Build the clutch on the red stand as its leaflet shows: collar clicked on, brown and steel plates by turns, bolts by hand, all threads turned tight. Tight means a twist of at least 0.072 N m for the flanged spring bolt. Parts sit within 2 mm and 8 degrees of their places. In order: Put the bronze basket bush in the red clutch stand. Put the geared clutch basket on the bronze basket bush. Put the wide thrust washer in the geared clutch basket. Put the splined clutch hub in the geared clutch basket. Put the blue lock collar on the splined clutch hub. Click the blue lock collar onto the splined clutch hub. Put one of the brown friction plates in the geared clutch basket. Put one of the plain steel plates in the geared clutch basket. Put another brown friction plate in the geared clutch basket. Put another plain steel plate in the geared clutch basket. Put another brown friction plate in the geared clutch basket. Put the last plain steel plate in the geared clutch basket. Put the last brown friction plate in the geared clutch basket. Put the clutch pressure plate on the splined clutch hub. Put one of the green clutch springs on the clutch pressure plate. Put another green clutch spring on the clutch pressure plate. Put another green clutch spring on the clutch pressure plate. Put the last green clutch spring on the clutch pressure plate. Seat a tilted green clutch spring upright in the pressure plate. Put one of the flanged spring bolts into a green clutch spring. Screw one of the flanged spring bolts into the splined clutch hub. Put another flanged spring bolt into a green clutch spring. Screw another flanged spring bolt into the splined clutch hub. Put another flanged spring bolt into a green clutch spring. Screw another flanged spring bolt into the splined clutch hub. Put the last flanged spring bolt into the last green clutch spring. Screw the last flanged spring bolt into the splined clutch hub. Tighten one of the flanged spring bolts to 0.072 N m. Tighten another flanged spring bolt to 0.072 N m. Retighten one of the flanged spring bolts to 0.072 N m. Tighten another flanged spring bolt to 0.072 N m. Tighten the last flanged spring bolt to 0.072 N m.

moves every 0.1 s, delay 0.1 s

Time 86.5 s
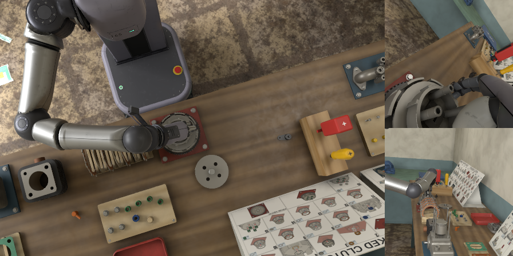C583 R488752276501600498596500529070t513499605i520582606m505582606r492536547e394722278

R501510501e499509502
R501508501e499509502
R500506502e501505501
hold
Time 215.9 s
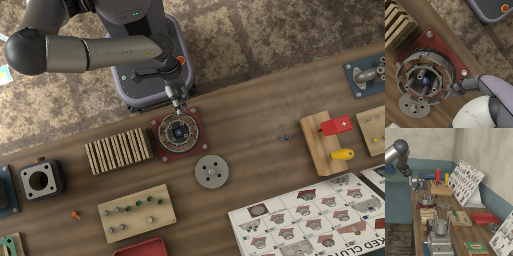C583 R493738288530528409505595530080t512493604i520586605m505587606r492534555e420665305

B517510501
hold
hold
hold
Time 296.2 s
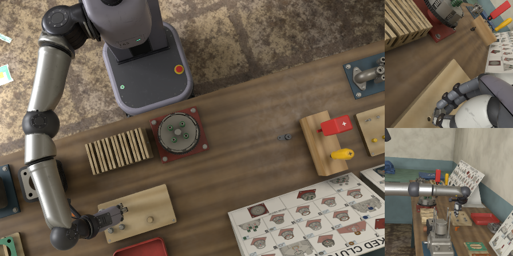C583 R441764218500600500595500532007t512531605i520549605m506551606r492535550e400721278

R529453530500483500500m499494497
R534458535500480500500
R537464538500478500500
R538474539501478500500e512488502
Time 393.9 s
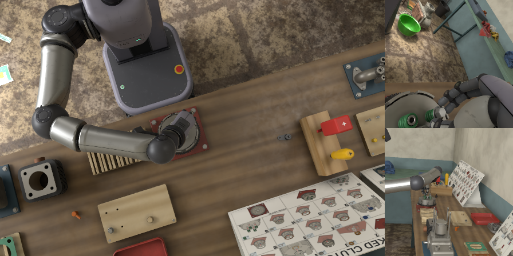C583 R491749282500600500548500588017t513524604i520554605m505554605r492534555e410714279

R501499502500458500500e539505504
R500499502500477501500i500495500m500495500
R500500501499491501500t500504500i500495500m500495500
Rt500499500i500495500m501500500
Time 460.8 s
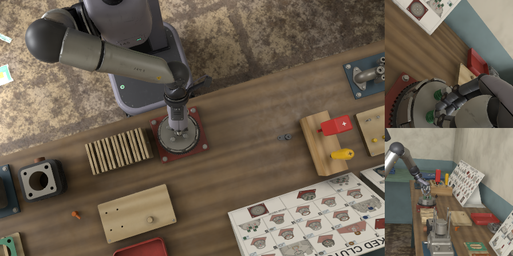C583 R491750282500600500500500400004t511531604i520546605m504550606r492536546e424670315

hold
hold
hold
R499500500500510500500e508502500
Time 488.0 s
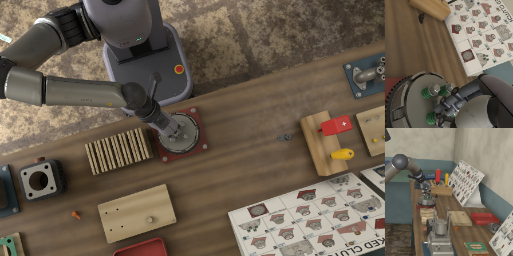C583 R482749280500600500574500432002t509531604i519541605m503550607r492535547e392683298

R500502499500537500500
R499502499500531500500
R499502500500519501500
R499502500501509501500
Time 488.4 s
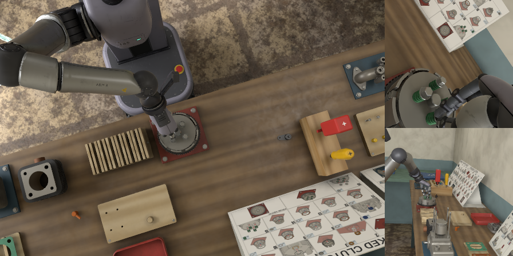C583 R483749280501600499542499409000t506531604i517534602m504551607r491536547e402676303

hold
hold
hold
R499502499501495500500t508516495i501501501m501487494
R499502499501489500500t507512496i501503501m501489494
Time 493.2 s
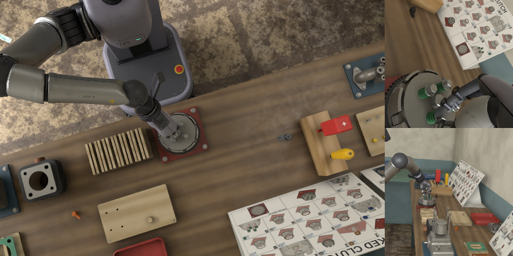C583 R482750280500600500571500429009t508525604i518537600m505556607r491536548e394682299

Rt503500501i502526505m500498499r500499505
Rt502500501i501521503r500499504
R501494500i500502501
R500485502i500493501r500499502
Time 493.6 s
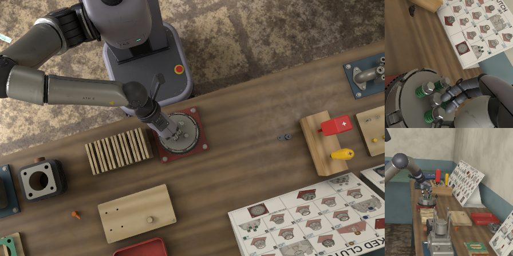C583 R482750279500600500571500429023t511524605i520565605m505555605r491535554e393682299

R502477498t501500500i500490500
R503474492
R505474486
R506474483
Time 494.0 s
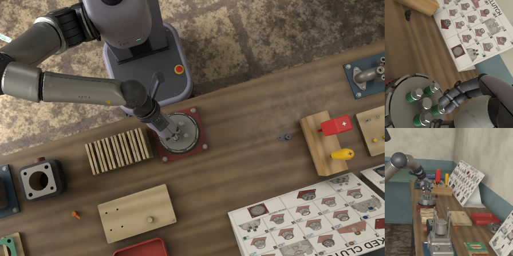C583 R482743277500600500571500429019t512524605i520555605m505555605r491534555e392681300

R507475482
R507475483
R505479486
R503487492
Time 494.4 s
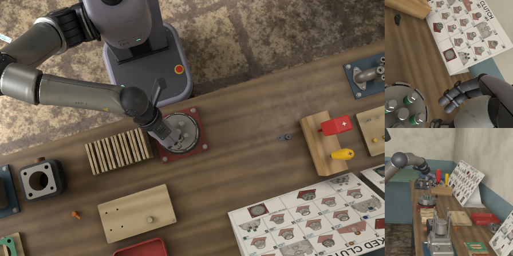C583 R484734271500600500571500429019t512524605i520555605m505555605r491534555e394681300

hold
hold
hold
hold
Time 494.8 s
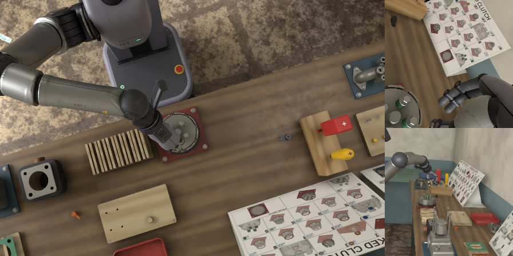C583 R485732270500600500571500429019t512524605i520555605m505555605r491534555e394681300

hold
hold
hold
hold
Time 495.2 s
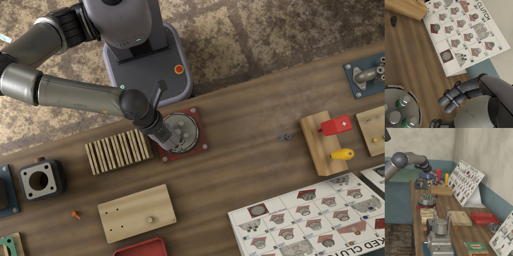C583 R485732270500600500571500429019t512524605i520555605m505555605r491534555e394681300

hold
hold
hold
hold
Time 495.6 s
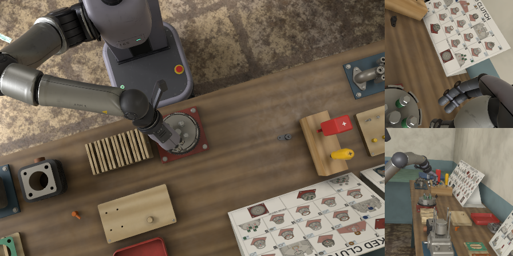C583 R485732270500600500571500429019t512524605i520555605m505555605r491534555e394681300

done
